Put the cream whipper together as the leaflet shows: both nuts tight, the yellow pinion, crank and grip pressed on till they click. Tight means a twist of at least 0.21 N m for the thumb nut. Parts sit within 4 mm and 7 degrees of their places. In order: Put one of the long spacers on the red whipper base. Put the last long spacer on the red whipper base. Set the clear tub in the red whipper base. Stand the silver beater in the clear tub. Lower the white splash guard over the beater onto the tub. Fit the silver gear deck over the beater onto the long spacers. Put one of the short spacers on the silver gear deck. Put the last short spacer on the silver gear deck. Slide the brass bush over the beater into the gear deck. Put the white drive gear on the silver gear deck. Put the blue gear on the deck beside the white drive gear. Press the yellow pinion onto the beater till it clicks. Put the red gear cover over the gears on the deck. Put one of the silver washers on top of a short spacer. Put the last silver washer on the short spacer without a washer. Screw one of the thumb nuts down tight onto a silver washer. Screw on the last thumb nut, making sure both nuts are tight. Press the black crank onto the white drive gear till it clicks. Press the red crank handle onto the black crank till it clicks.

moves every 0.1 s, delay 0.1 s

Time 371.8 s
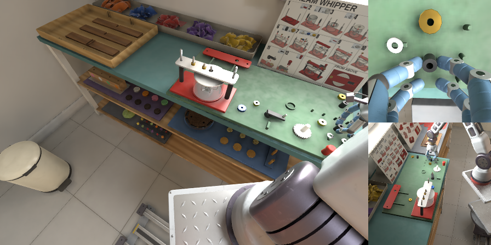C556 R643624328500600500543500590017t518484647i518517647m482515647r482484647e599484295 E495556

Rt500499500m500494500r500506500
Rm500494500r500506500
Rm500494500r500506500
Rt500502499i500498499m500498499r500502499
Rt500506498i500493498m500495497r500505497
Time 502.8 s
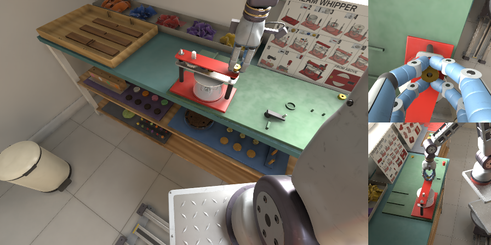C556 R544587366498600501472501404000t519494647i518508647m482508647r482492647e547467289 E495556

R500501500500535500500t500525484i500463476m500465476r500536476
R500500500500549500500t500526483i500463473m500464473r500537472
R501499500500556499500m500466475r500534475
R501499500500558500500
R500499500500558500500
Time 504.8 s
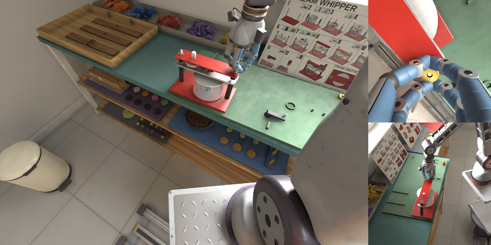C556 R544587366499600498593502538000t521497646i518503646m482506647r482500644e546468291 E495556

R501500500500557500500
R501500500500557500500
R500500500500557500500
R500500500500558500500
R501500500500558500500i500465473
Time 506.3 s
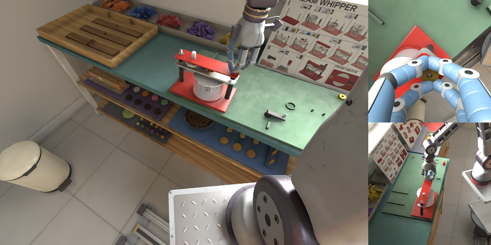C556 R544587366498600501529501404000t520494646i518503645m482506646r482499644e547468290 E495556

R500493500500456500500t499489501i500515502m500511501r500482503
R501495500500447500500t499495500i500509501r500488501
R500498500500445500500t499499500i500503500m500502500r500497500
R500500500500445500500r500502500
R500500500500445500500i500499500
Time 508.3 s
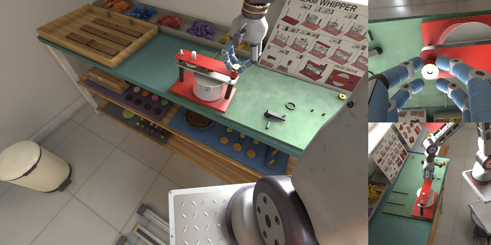C556 R544585366502600501411501545016t518484646i518516646m482516646r482484647e546467288 E495556

R500500500500445500500
R500500500500445500500
R500500500500445500500
R500500500500445500500
R500500500500445500500
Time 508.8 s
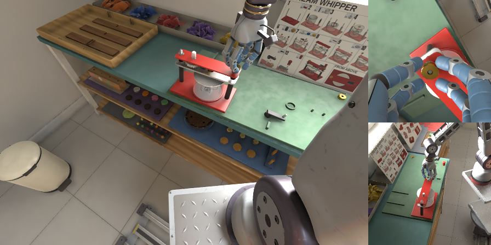C556 R544585366500600502416501446016t518484646i518516646m482516646r482484647e546467288 E495556

R500500500500445500500
R500500500500449500500
R500500500501468500500
hold
hold
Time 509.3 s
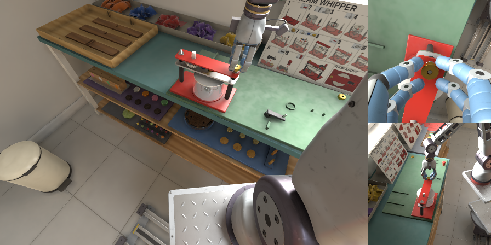C556 R544585366498600502480501402016t518484646i518516646m482516646r482484647e547467288 E495556

hold
R500501500t500503500i500497500m500497500r500503500
R500503500t500505500i500495500m500495500r500505500
R500504500500501500500r500505500
R500503500500502500500t500505500i500495500m500495500r500505500
R500503500500502500500t500505500i500495500m500495500r500505500
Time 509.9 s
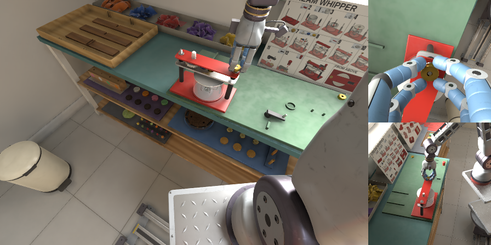C556 R544586366498600502479501402008t518489646i518512646m482512647r482488647e547467289 E495556

R500503500500502500500t500505500i500495500m500495500r500505500
R500502500500503500500t500505500i500495500m500501500r500505500
R500501500500505500500t500501499i500499499m500498499r500502499
R500501500499511500500t500510495i500484492m500483492r500516492
R500501500499520500500t500520487i500471481m500468481r500529481
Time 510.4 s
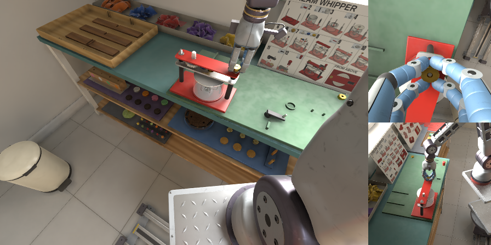C556 R544587366498600502472501404000t518493647i518508646m482510647r482493647e547467289 E495556

R500501500500536500500t500527482i500463473m500462473r500537472
R500500499500550500500t500523484i500466475m500468476r500533475
R500499500500556500500t499522485i500467476m500468477r500533476
R500499500500557500500t499522486
R500499500500557500500
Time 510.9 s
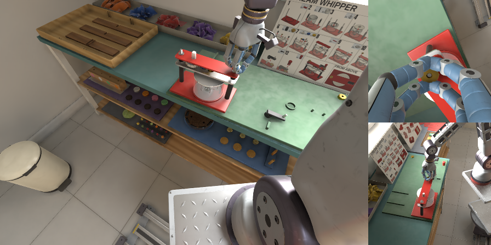C556 R544587366500600502411501454000t520498644i518503644m482502644r482497644e546468289 E495556

R500499500500557500500
R500500500500557500500
R500500500500557500500r500534475
R500500500500558500500
R500500500500558500500i500465474
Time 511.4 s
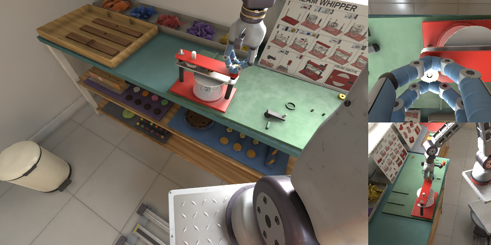C556 R544587366502600501417501556000t520499643i518505645m482502643r482496645e546468290 E495556

R500500500500557500500
R500500500500557500500
R500500500500557500500
R500500500500557500500
R500500500500558500500
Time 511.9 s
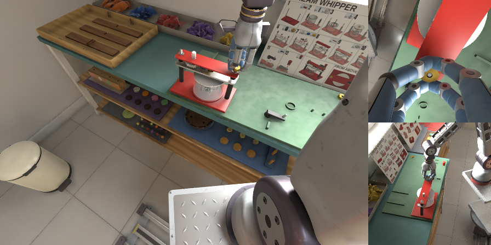C556 R544587366502600499511501599000t520499643i518506646m482502643r482496645e546468291 E495556

R500500500500558500500
R500500500500557500500
R500500500500557500500
R500500500500557500500
R500500500500557500500i500463472
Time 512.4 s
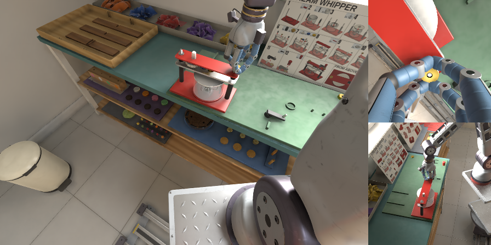C556 R544587366499600498593501537000t520500643i518506647m482502643r482496645e546468291 E495556

R500500500500557500500
R501500500500557500500r500535474
R501500500500558500500
R500500500500558500500
R500500500500557500500
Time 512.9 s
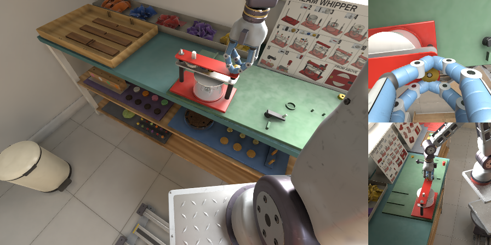C556 R544588366498600500577502436000t520500643i518508647m482502643r482496645e547468291 E495556

R501500500500553500500
R501500500500533500500
R501500500499512500500
hold
hold
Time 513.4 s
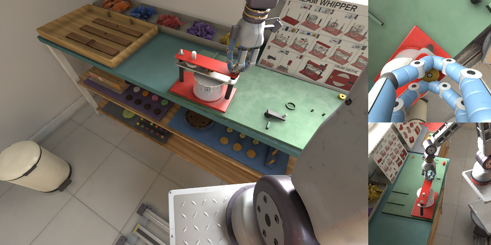C556 R544588366498600500525501403000t520500643i518508647m482502643r482496645e547468290 E495556

R501499500500499500500i500462472m500469478r500534475
R500499500500498500500t498512493i500471481m500478486r500525484
R500499500500497500500t499497500i500491494m500497498r500505496
R501498500500493500500t499486504i500506499m500512503r500490501
R501496500500475500500t499484503i500510500m500515503r500488501
R500493501501456500500t499485503i500511501m500517503r500487502
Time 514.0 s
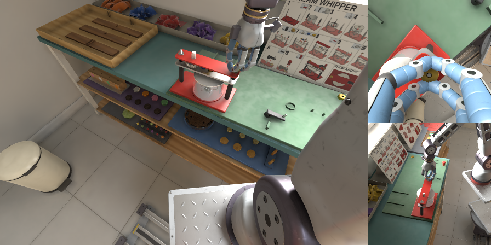C556 R544588366498600500530501405000t520496644i518506645m482503643r482495645e547468290 E495556

R500496501501447500500t499494501i500507501m500512502
R500498500500445500500t499499501i500502501m500503501r500498501
R500499499500445500500t499501500m500499500
R500500500500445500500i500499500m500497500
R500500500500445500500t500501500
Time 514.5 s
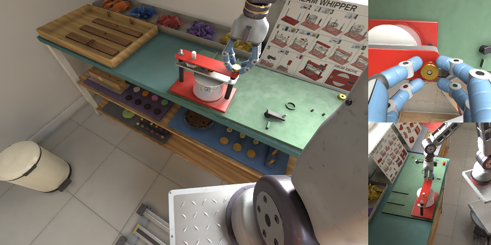C556 R544585366498600499595502468018t518483647i518517647m482518647r482483647e547468290 E495556

R500500500500445500500
R500500500500445500500
R499500500500445500500
R499500500500445500500
R500500500500445500500
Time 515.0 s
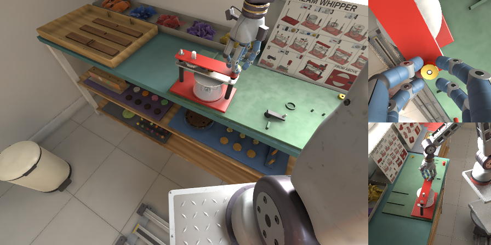C556 R544585366500600498576501565016t518484647i518516647m482516647r482483647e546468290 E495556

R501500500500445500500
R500500500500445500500
R500500500500445500500
R500500500500445500500
R500500500500446500500
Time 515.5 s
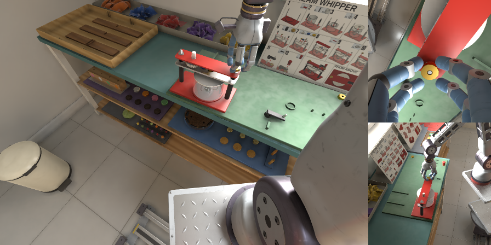C556 R544585366502600499482501598016t518484647i518516647m482516647r482484647e546468290 E495556

R500500500500446500500
R500500500500445500500
R500500500500445500500
R500500500500445500500
R500500500500445500500
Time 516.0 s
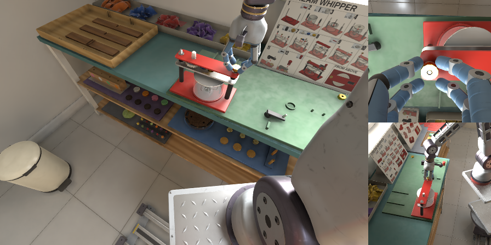C556 R544586366502600501407501536016t518484647i518516647m482516647r482484647e546467289 E495556

R500500500500445500500
R501500500500445500500
R500500500500445500500
R500500500500445500500
R500500500500445500500
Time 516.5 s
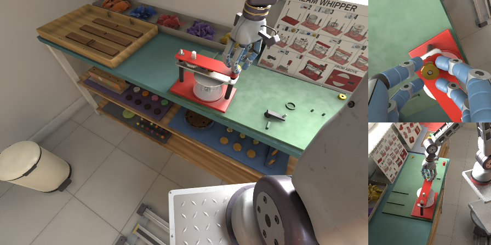C556 R544586366500600502422501438016t518484647i518516647m482516647r482484647e546467288 E495556

R500500500500449500500
R500500500500468500500
hold
hold
R500500500500500500500
